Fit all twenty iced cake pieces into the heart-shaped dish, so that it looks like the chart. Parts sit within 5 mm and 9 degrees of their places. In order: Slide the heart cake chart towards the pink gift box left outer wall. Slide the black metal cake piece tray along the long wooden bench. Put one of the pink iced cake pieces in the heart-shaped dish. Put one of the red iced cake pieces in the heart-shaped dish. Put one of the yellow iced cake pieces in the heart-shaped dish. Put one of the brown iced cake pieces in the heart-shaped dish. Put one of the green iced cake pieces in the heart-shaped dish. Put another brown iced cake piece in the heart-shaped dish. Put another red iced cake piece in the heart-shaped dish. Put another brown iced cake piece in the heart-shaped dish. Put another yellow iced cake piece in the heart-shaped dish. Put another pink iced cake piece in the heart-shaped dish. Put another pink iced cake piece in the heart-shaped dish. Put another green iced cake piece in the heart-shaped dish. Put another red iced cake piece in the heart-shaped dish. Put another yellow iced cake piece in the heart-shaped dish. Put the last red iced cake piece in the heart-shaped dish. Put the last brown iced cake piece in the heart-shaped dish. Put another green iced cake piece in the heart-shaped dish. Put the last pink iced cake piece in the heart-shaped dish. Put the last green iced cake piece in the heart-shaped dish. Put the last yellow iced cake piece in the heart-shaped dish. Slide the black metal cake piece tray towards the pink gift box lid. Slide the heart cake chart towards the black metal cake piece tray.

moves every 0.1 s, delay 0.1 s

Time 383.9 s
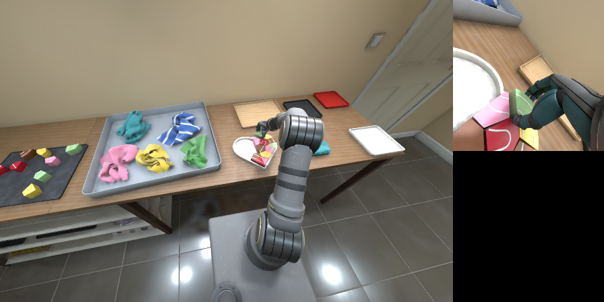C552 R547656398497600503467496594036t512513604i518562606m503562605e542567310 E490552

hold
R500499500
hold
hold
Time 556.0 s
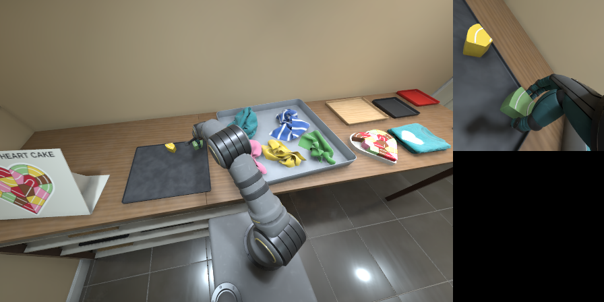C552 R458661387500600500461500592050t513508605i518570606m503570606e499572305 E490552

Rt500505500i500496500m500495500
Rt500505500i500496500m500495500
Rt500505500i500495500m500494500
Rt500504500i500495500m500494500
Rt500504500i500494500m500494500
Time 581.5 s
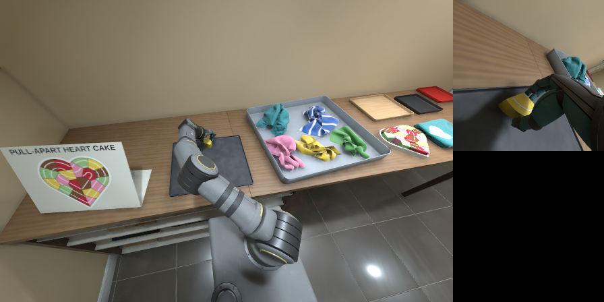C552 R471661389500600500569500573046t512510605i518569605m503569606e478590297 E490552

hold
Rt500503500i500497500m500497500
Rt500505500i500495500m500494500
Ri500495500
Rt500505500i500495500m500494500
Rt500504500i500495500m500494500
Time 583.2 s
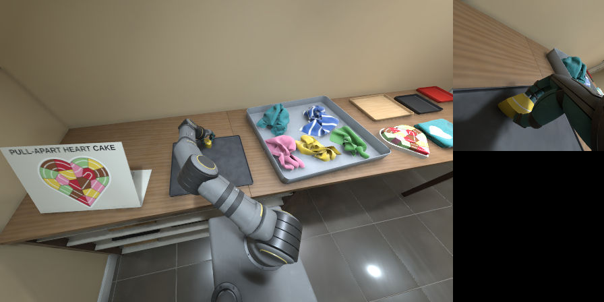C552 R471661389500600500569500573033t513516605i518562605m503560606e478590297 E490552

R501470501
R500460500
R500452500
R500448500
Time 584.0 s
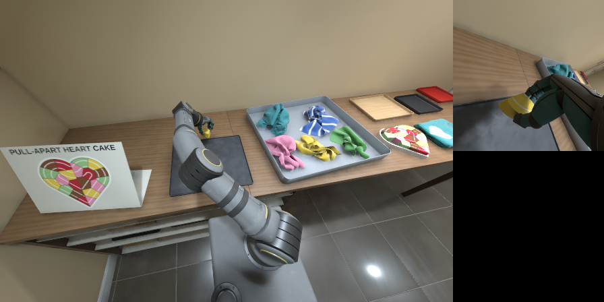C552 R471638389499600500569500573033t513516605i518562605m503560606e482580295 E490552

R502475500
R502485501
hold
hold
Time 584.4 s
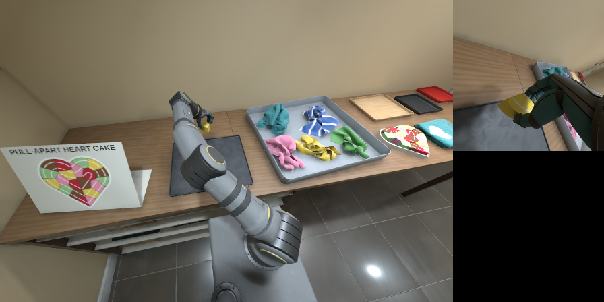C552 R471629389500600500569500573033t513516605i518562605m503560606e484578295 E490552

hold
R501499500
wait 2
B500496500
B499488500
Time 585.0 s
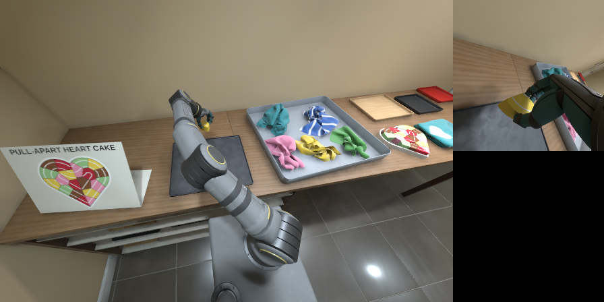C552 R471628389500600500569500573033t513516605i518562605m503560606e484578295 E490552

B498478500
B497470500
B497461500
B496454501
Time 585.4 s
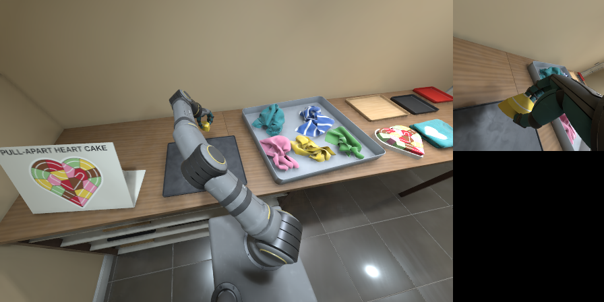C552 R471628389500600500569500573033t513516605i518562605m503560606e482577295 E490552

B495446501
B495440501
Rt499507499m501497499 B495435500
B494431500
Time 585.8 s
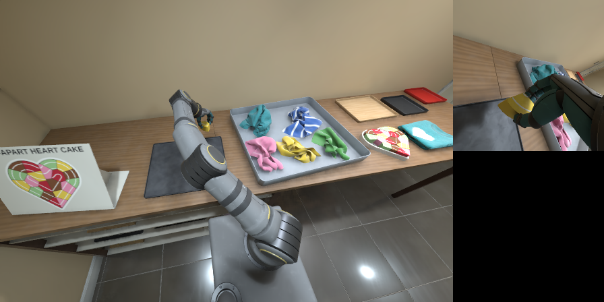C552 R471628389500600500569500573033t513516605i518562605m503560606e481578295 E490552

B493428500
B494426501
B494425501
B494425501
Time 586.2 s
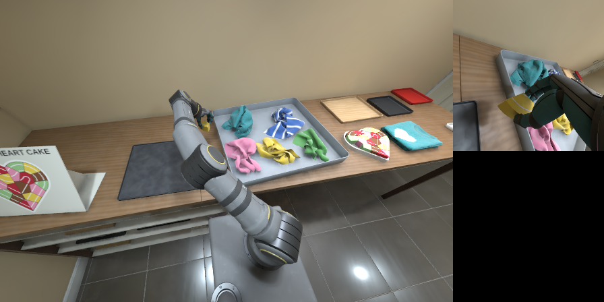C552 R471628389500600500569500573033t512516605i518562605m504561605e480578295 E490552

B493426501
B494429501
B494433500
B495439500
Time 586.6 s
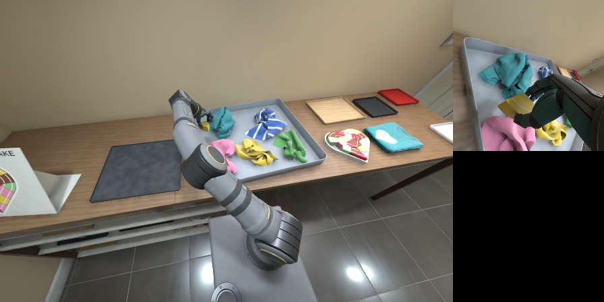C552 R471628389500600500569500573033t512516605i518562605m504561605e480578295 E490552

B495444500
B496451501
Rt501507499 B496458501
B497467500
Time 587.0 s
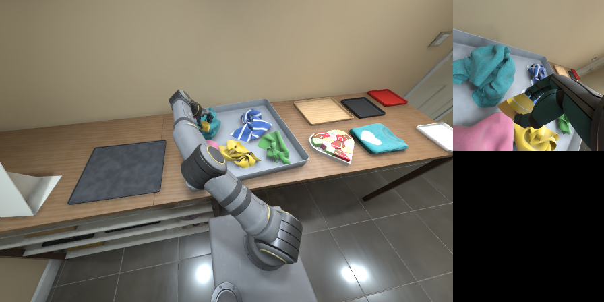C552 R471628389499600500569500573033t512516605i518562605m504561605e481578295 E490552

B498475500
B499484500
hold
hold
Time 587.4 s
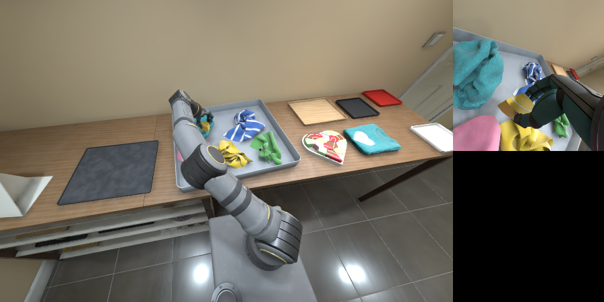C552 R471628389499600500569500573033t512516605i518562605m504561605e483578295 E490552

hold
hold
hold
hold
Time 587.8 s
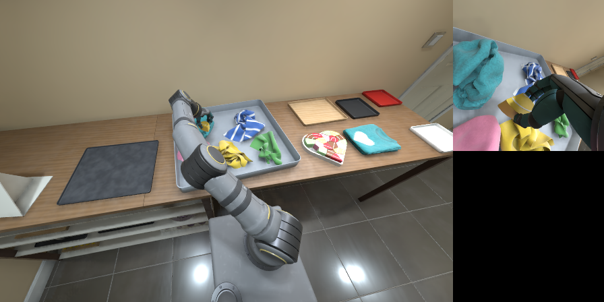C552 R471628389500600500569500573033t512516605i518562605m504561605e484578295 E490552

hold
R506500500
R513500499
R527500498500501500500
R539500497500502500500
R553501496500503500500
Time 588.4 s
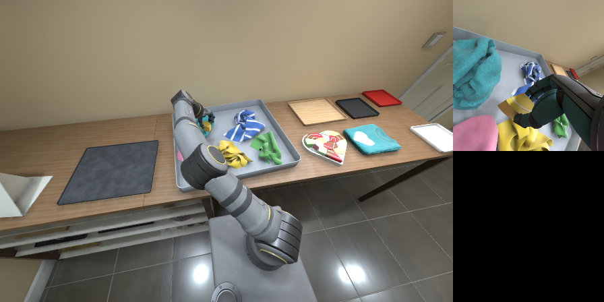C552 R474628389500600500569500573033t512516605i518562605m504561605e484576294 E490552

R562501495500503500500t502507499
R568501495500503500500
R570501495500503500500
R572501495500504500500
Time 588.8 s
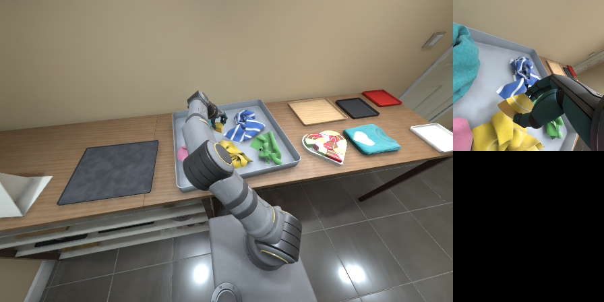C552 R491629387499600500571500571033t513516605i518562605m504560605e488569290 E490552

R573501495
R573501495500504500500
R572501495
R572502495499504500500
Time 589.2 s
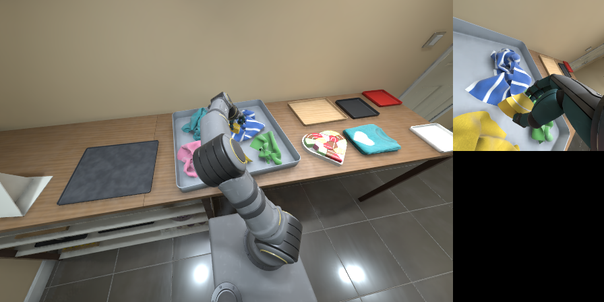C552 R512629386499600501573500568033t514516605i518562605m504560605e495563289 E490552

R572501495
R572502495500503499500t499507499
R572502494500503499500
R571502494500504499500
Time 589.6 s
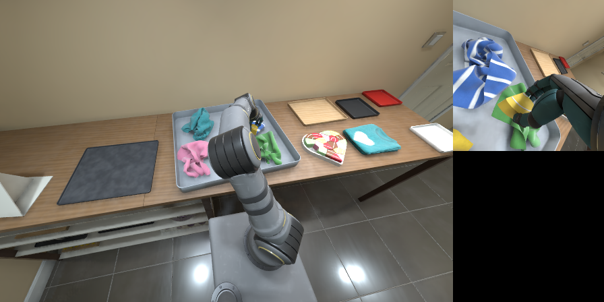C552 R534630384499600500575501566033t514516605i518562605m504560605e502559291 E490552

R571502494500504500500
R571501495500504500500
R572501495500503500500
R571500495500503500500
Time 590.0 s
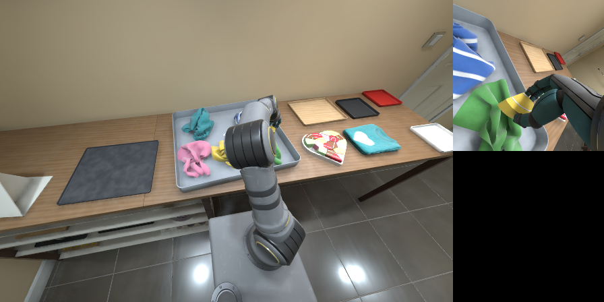C552 R556631382500600500578500563032t513516605i518562605m504560605e510558295 E490552

R571501495500503500500
R571501494500504500500
R571502494
R571502494501504500500
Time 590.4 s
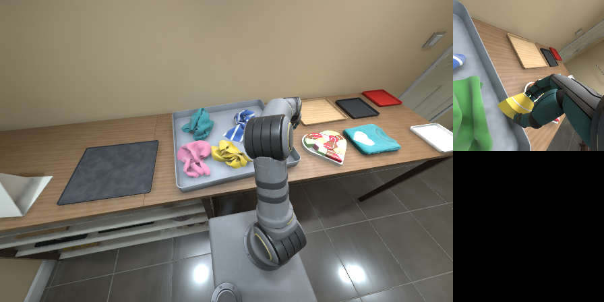C552 R577631380499600500580501560032t513516605i518562605m504560605e519558299 E490552

R571501494
R572502494501503499500
R570505494500503499500
R563518494500503499500
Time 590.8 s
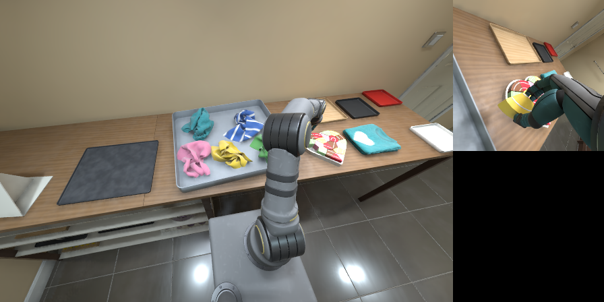C552 R599631378499600500582501557032t513516605i518562605m504560605e531560304 E490552

R551533496501503500500
R534545497501502500500
R518549498
R507542499
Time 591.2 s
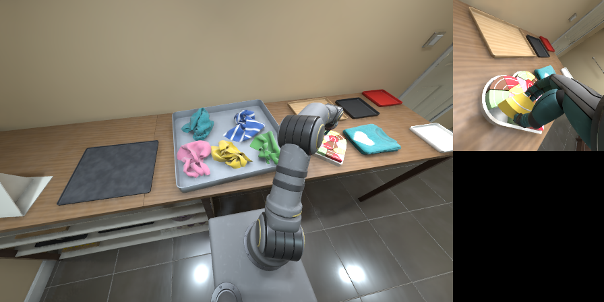C552 R616639376499600500584501555032t513516605i518562605m504560605e542566309 E490552

R502531499
R500518500
hold
hold
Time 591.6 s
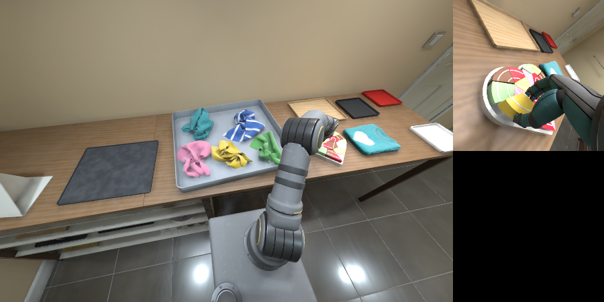C552 R618650376500600500584500554032t513516605i518562605m504560605e544570312 E490552

hold
R500500500
hold
hold
hold
R499500500
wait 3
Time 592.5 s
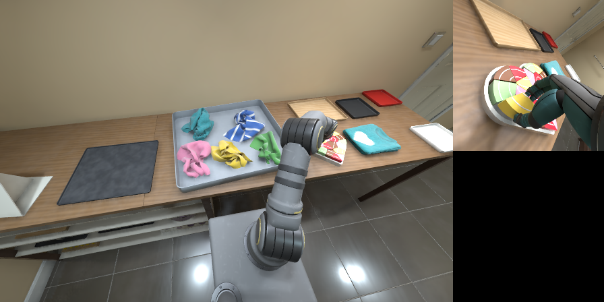C552 R618651376500600500584500554032t513516605i518562605m504560605e544571312 E490552

hold
R499500500
hold
R499502499500501500500
R499503499500502501500
R499505499
R499506500
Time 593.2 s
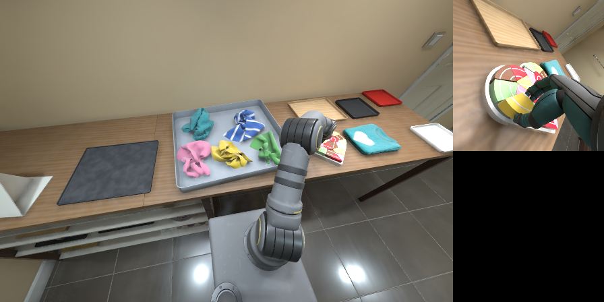C552 R617652376499600500584500554032t513516605i518562605m504560605e544571313 E490552

R500507500
R500507500
R501507500
R501506501
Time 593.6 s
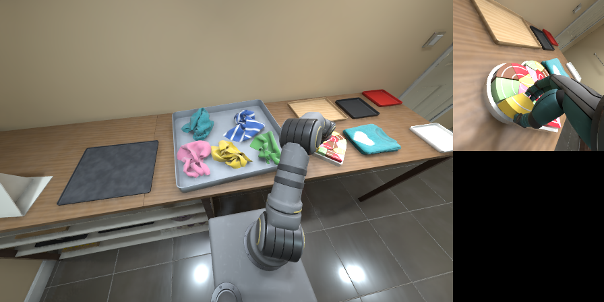C552 R617654376499600500585501553032t513516605i518562605m504560605e544572313 E490552

R502504501
R503502502
R503501502
hold
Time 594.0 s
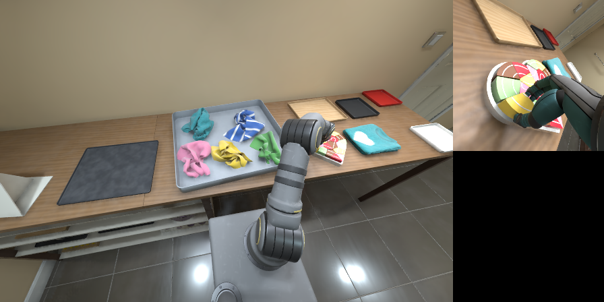C552 R618656376499600500585501553032t513516605i518562605m504560605e545573314 E490552

hold
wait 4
R501500501
hold
R502501500
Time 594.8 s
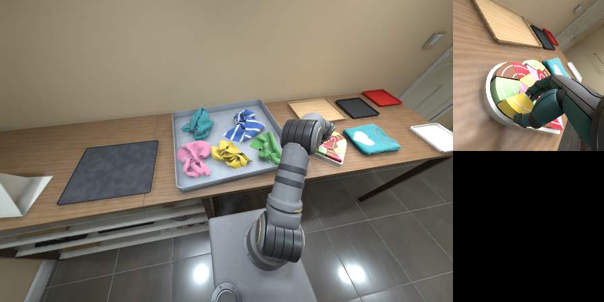C552 R618656376499600500585501553032t513516605i518562605m504560605e546573314 E490552

R501501500
R501502500
hold
R500502500
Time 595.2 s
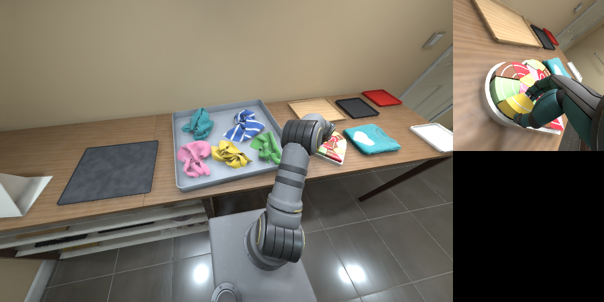C552 R619656376499600500585501553032t513516605i518562605m504560605e546574314 E490552

hold
R500502500
hold
hold
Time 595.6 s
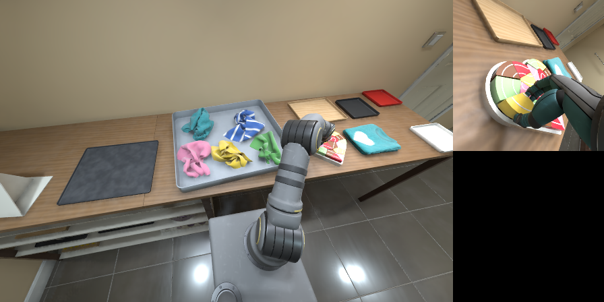C552 R619657376499600500585501553032t513516605i518562605m504560605e546574314 E490552

hold
Rt501505499i500497500m499498500
Rt500502500i500499500m500499500
Rt500499500i500501500m500501500
Rt500499500i500501500
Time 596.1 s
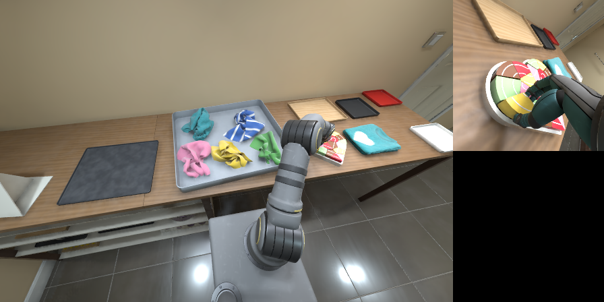C552 R619657376499600500585501553033t513515605i518562605m503560605e546574314 E490552

Rt500498500i500502500m500503500
Rt500498500i500503500m500503500
Rt500497500i500503500m500504500
Rt500498500
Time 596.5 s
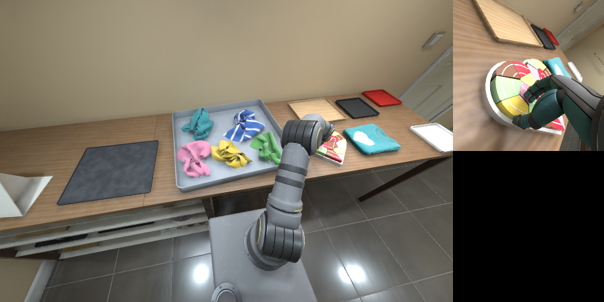C552 R619657376499600500585501553038t513513605i518565605m504563605e546574314 E490552

Rt500499500
Rm501502500
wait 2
R499496500
R499490500m500499500
R500480500m499500500
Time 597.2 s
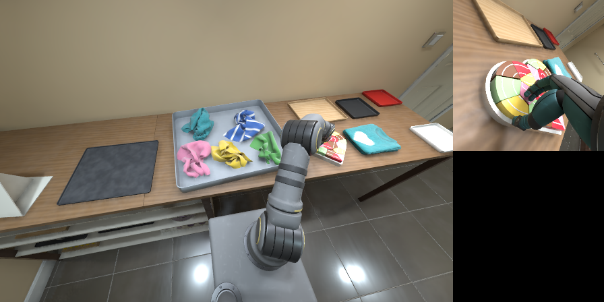C552 R619657376499600500585501553042t513512605i518566605m504566605e546574314 E490552

R500470499t500501500i499499500
R501461493t500502500m499500500
R502456485t500503500m500498500
R503455475499499499500t500504500i500497500
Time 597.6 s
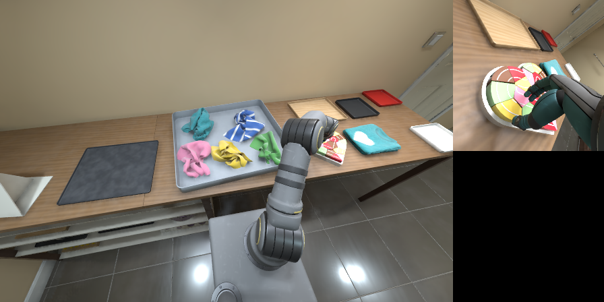C552 R619650376499600501585501553041t513512605i518565605m504566605e545571312 E490552

R503457469t500502500i500499500e491473474
R503461468t500504499i500498500m500499500e492475474
R503466471500499500500t500501500e493478475
R503473477i501500500
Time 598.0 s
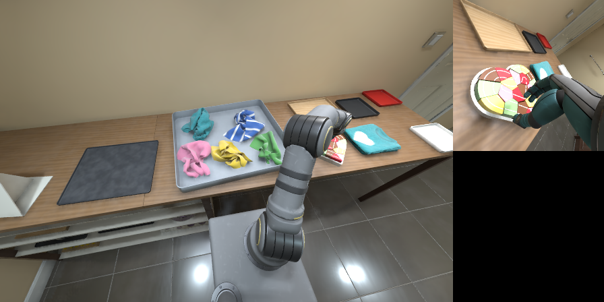C552 R620636368500600500584500554035t513516605i517563605m504564605e542562305 E490552

R502481484t500499500
R501489491t500499500i500501500
hold
hold
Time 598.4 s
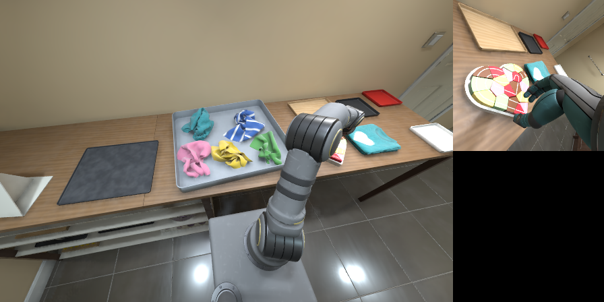C552 R620629362500600501584500554035t513516604i518563605m504564605e541558299 E490552

hold
R495499501499498500500
R488499503500497500500t500501500
R476499505500493500500i500499500m500499500
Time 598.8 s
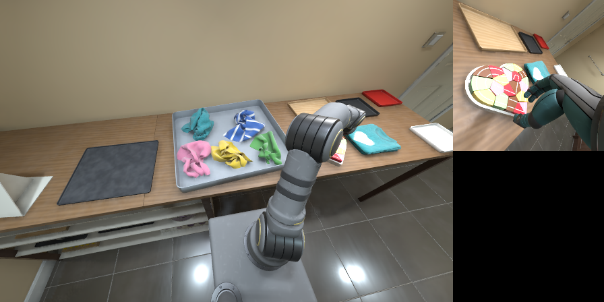C552 R620629362500600500584500555035t513516605i518564605m504564605e541558299 E490552

R464499508500491500500i500498500m500498500
R451499510500487500500t500504500i500497500m500499500
R442499512500485500500t500501500i500499500m500499500
R437499513500484500500t500504500i500498500m500499500
